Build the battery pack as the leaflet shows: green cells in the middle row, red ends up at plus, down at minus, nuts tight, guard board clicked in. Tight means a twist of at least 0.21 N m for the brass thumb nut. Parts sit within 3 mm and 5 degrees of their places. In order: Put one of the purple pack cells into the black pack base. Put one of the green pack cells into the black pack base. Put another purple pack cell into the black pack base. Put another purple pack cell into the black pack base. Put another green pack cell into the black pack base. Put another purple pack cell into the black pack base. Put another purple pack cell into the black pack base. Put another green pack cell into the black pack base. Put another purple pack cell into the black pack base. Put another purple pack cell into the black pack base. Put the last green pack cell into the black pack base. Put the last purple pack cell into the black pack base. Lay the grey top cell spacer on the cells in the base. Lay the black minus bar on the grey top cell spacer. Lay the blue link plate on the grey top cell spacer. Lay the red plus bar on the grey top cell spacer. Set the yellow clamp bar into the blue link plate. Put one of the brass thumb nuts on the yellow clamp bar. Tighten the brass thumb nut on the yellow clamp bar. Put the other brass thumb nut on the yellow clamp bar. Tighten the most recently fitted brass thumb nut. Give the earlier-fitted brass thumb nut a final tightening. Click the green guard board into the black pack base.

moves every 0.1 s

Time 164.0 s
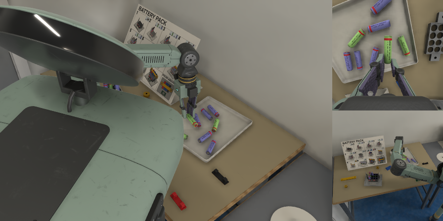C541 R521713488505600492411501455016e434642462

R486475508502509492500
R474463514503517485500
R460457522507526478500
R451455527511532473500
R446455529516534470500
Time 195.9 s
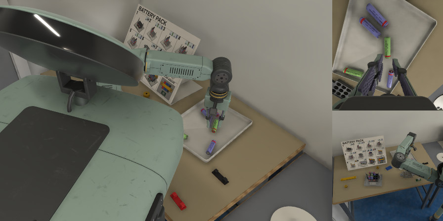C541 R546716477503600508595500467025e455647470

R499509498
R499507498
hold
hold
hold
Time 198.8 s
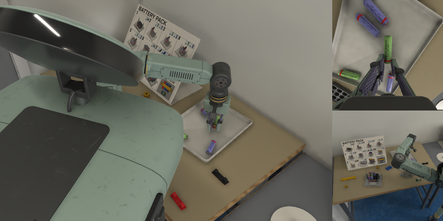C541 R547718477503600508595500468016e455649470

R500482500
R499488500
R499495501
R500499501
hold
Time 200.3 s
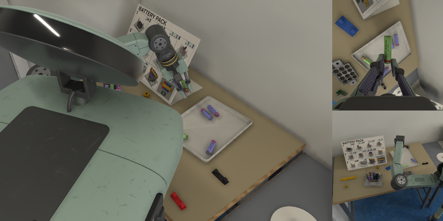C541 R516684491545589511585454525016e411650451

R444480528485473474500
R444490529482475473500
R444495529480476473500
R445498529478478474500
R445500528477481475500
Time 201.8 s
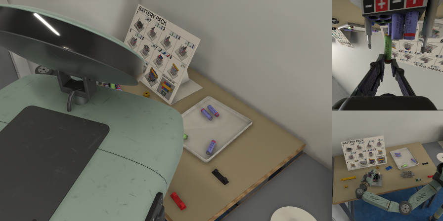C541 R443699525599508510490502599016e396702430

R501519500
R500510500
R500503500
hold
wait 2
R500501500
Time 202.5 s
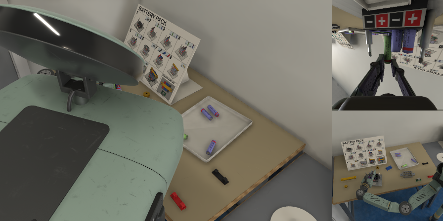C541 R443703525599508510490502599016e397704430

R501504500
R501506500
R500507501
R500507501
R500505500
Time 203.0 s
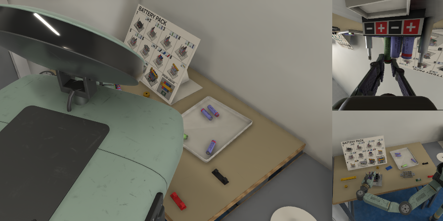C541 R444706526599508510490502599016e397706430

R500503500
hold
hold
hold
R500502500
R500505500
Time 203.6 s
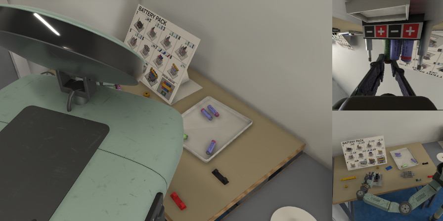C541 R443707526599508510490502599016e397706430

R500507500
R500506500500500500515
R500504500500500500506
hold
hold
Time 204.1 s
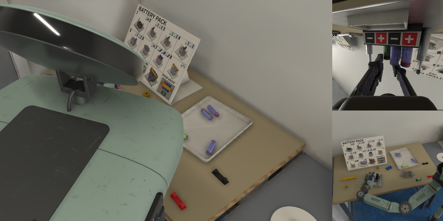C541 R444709526599508510490502599022e398707430

R500499500
R500495500
R502489499
R507482499500500502500
R514478499499501506500e492484498
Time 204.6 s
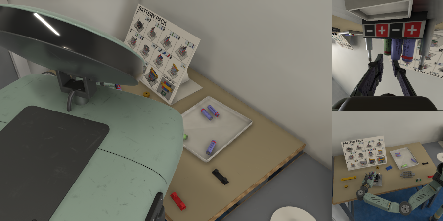C541 R445705525599509510490502599023e397706430

R529485497499501513500e489477499
R543494494498501520505
R555500491497502526500
R560503488495501529500
R562503483492499530497
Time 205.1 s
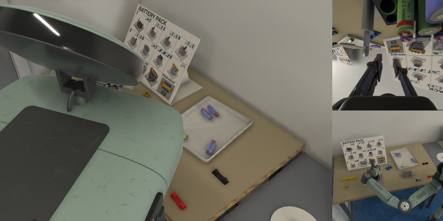C541 R468702522589546506491505600027e393689432

R560502479488495530500
R557502477485491530500
R555502475484488530500
R553501473485486530500e544421528
R554500470487484531500e557431531
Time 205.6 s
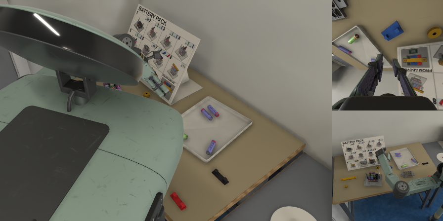C541 R499703510551586499468520593025e405651446

R551500467489482531500e562459534
R550500463491482530500e565484537
R547499461494481527500e565501536
R546498458496480524500e564504530
R544501455497479516500e555507522
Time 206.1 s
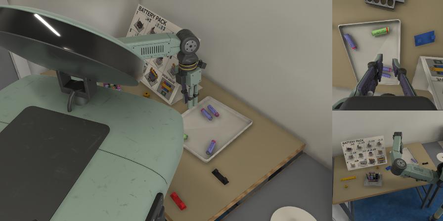C541 R525703491504600493432507573025e438641464

R545507452499479509500e546507515
R540518454500481504500e536504509
R535526456500482502500e532503507
R523529468500487501500
R514527480500492500500
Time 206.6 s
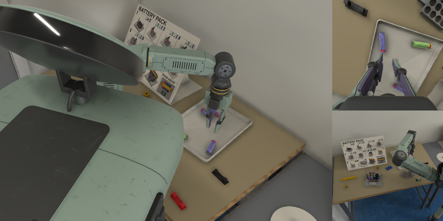C541 R545712468495600493412499547025e458644469

R506519491
R502511497
hold
hold
hold
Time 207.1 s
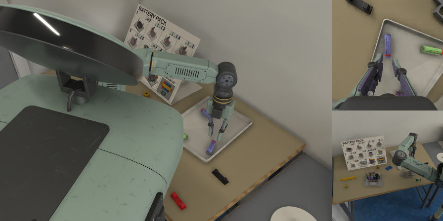C541 R547718466496600492410500544025e459646470

hold
R499504499
R498508498
R498512498
R499513498
R500512498
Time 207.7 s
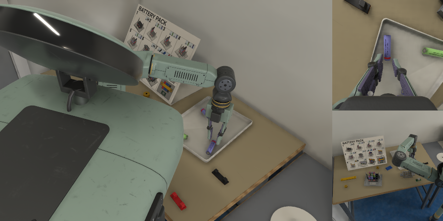C541 R546722465496600492410500544025e459648471

R500509499
R500505500
hold
hold
R500500500500500500475
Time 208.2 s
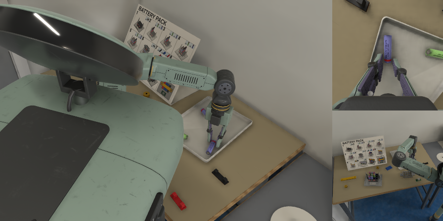C541 R546725465496600492410500544023e459649471

hold
hold
hold
hold
hold
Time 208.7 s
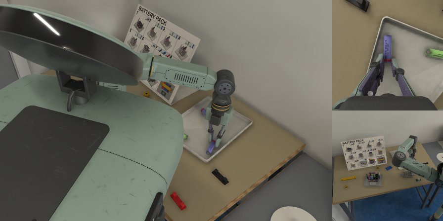C541 R546725465496600492410500544017e459649471

R500497500
R500492500
R500485500
R500480500
R500479499
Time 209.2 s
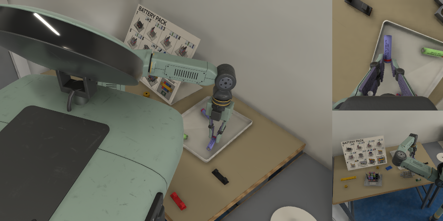C541 R546718464496600492410500544017e459646470

R500482500
R500489500
R500495500
R500499500
hold
hold
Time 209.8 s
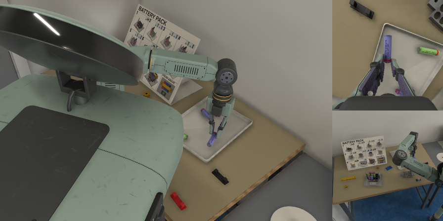C541 R546714464496600492410500544017e458644469

R499496500
R495489501500501498500
R484475502499504494500
R470463504499507490500
R454458506500510484500
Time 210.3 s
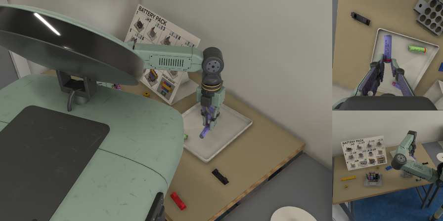C541 R537702466507599492414510551017e446641466

R443462508500513480500e410523472
R438474511501515478500e408544465
R439487514503516477500
R440496517505515477500
R442498520506514477500
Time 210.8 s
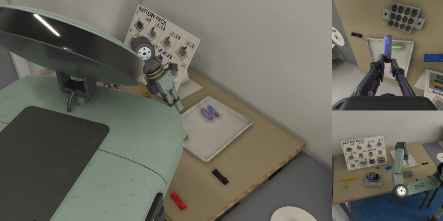C541 R505692472545589492441536572017e402664446

R444499524507514477500
R447499527508513478500
R448500530510512478500
R447501531511511477500
R449500533511510477500
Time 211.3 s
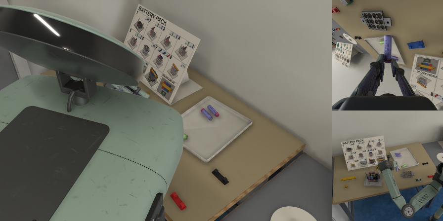C541 R476691487577564493476539589017e390696425

R450499537513509477500
R453499540514507478500
R454500544514506477500
R457500546515505477500
R459500547515504478500
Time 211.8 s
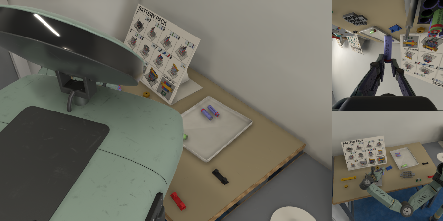C541 R450690509596529495500518598017e397709428

R465501545514502481500
R471503540512501484500
R482511528508500489500
R491518515504499494500
R498524507
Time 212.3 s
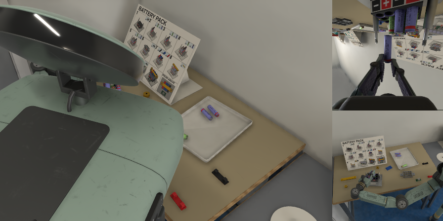C541 R438695524600508496503501600017e405705441

R500524503500500500500
R501520501
R501512500
hold
R500501500
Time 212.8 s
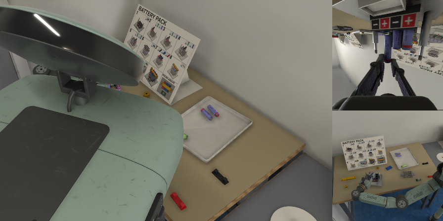C541 R438702524600508496504502600017e407707441

hold
hold
R500502500
R500504500
R501507499
R501507499
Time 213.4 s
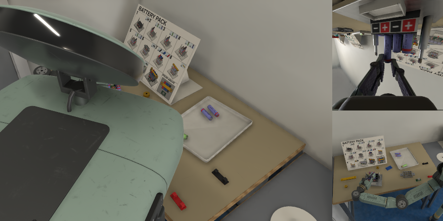C541 R438705524600508496504502600017e407708441

R500507500
R499505501
hold
R500501500
hold
hold
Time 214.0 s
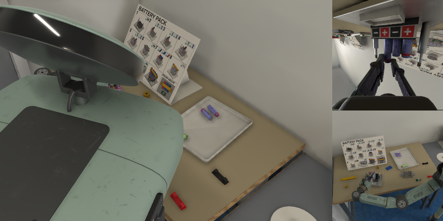C541 R438706524600508496504502600017e407708441

R500502500
R500505500
R500507500
R500507500500500500514
R500504499500500500506
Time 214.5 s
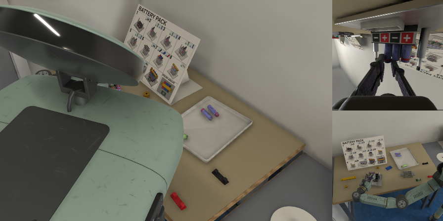C541 R438709524600508496504502600018e408709441

hold
hold
R500499501
R500495501
R501489500
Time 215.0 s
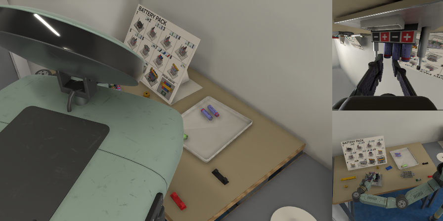C541 R438708524600508496504502600023e408709441

R503478498498500501500
R507471495496500503500
R519475487489499509500
R533486479481497514505
R546494474475494519500e483503477
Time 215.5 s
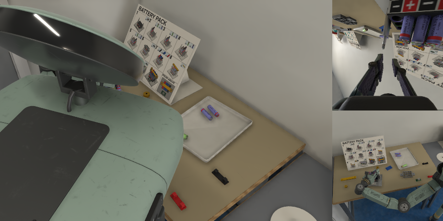C541 R449697517597523496499523597024e403709436

R554498472471492523500
R559501473469489525500
R559503478470486525497
R559504483472483525500
R560503487473481525500
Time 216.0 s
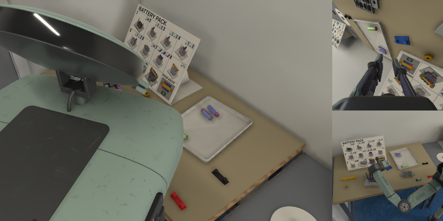C541 R480698506579561495458560568025e396699433

R560502491475478525500
R561501495477476526500
R559500499480474526500
R561500502482472526500
R562501506485470526500
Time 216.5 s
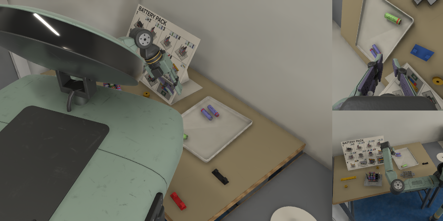C541 R512698505545589494412545513025e410666454

R562501510488469525500
R561502515491469525500
R559503518494469524500
R551509518498473520500
R536518515500480515500
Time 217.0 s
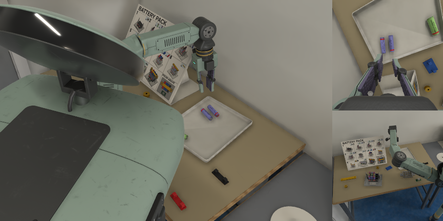C541 R542702513508600494408505460025e456646470

R520526509501488509500
R510532504501495504500
R502532501
R500529500
R499520500
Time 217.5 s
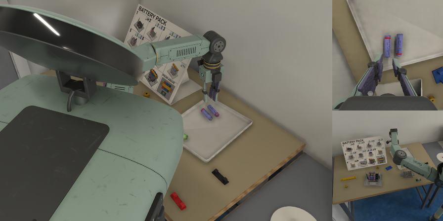C541 R546717515502600495412500453025e466651472

R500511500
hold
hold
hold
R501503500
R501507500500501500500
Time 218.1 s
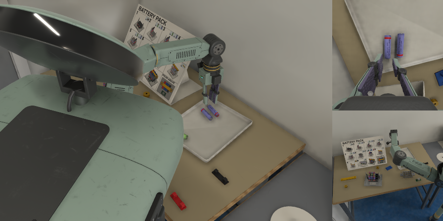C541 R546719515503600495412500453025e466653472

R501512500
R501513499500501500500
R500512499500501500500
R500510499
hold
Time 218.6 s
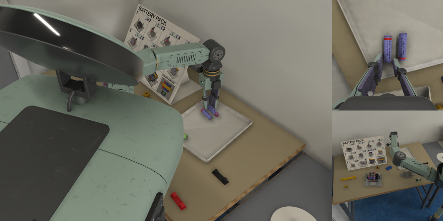C541 R546725515502600495411500455025e466656473

hold
R500500500
R500500500500500500475
hold
hold
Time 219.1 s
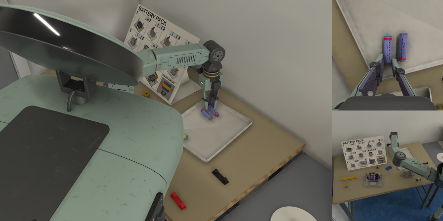C541 R546725514502600495411500455017e466656473

hold
hold
hold
R500497500
R500492500
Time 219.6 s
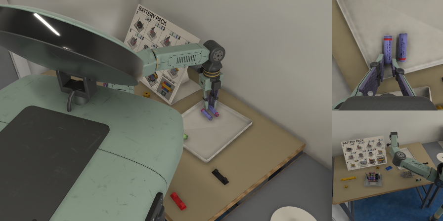C541 R546724514502600495411500455016e466656473

R500485500
R499479500
R499478500
R500482501
R501488501
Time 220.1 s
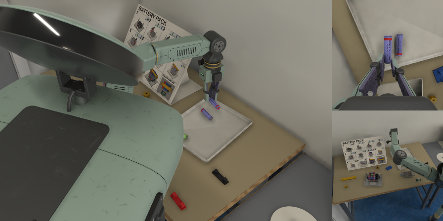C541 R546715515503600496411500455016e466651472

hold
hold
hold
R499495498500501500500
R496488495500503500500
R486476485500511499500
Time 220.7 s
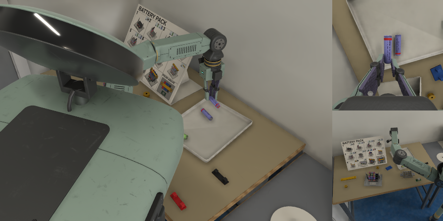C541 R545712514502600495410500457016e465649471

R474468474500520499500
R459471465500530498500
R447481460500538497500e436495486
R443491464501542493500
R444496470502543488500
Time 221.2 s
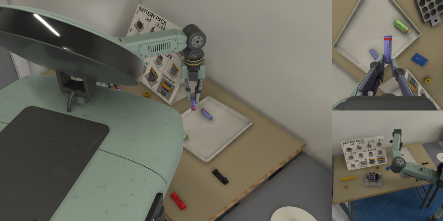C541 R524700496506600497401507512016e436644464

R446499477504543480500
R448501483507542473500
R449501492511540468500
R451499499515538467500
R450499507520535468500
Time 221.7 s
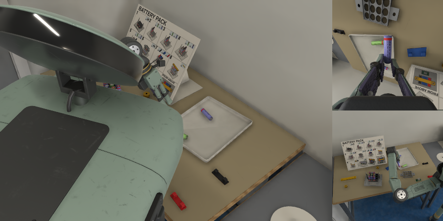C541 R493699489555583495456534583016e394685435

R450499514524532468500
R451498521525527468500
R452498529525522467500
R454499536519513468500
R455500542511505469500
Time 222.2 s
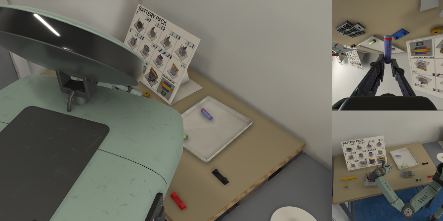C541 R467698503591540495504505600016e399713426

R458500547504501471500
R461501549500499474500
R471501541499499480500
R483501527499498488500
R492504514499499494500
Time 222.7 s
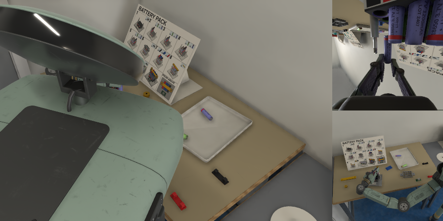C541 R451699522600506496504501600016e406712437

R497509506
R500512502
R501510501
R500505500
hold
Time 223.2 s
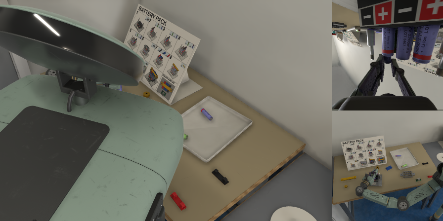C541 R450703523600504496504502600016e407713438

hold
hold
R501501500
R501503501
R500506501
R500507500
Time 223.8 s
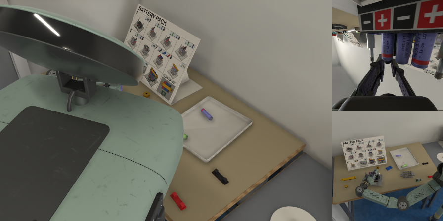C541 R450705523600504496504502600016e408713438

R500506500
R501505500
hold
hold
hold
R499503500
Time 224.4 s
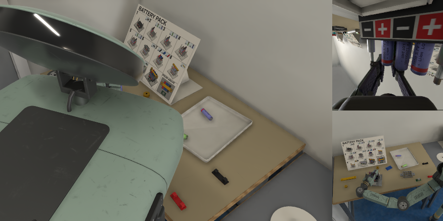C541 R451706523600504496504502600016e408714438

R499505500
R500507500
R500507500500500500514
R500504500500499500506
hold
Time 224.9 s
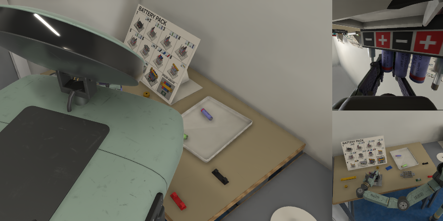C541 R451709523600504496504502600016e409715438

hold
hold
hold
hold
hold
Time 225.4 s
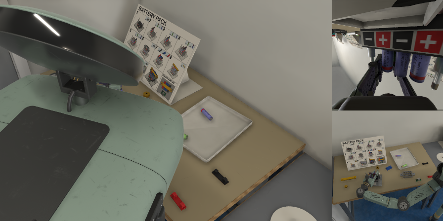C541 R451709523600504497503502600022e408715437

hold
R500495500
R500488499
R499475499501500501500
R501463498501500502500
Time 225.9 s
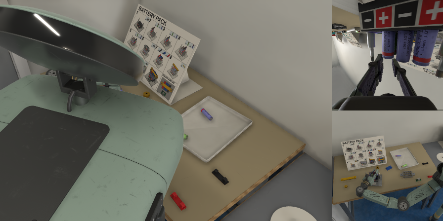C541 R450702523600505497503501600022e407714437

R510458492503500506500
R522458485506500512505
R534469475510501521500
R542482466513502527500
R548492460514504531497
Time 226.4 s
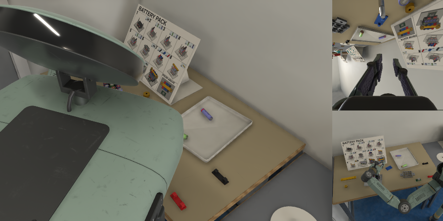C541 R467686511592540499507487599027e400706434

R548499461513505531500
R549506461513507532500e491462507
R549512461512508531500e497457514
R550521460510509532500
R551529460509510532500
